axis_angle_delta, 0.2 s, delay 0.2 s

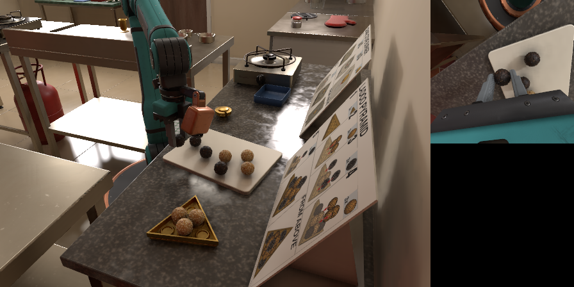R 390 24 76, 0 0 -100, -59 81 0, 34. Camera 1147 -57 528, -82 20 -53, 25 97 -2

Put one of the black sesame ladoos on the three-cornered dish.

position: 7.6 0.0 1.6; rotation: 0.50 0.85 -0.15 0.2; gripper: 3.0
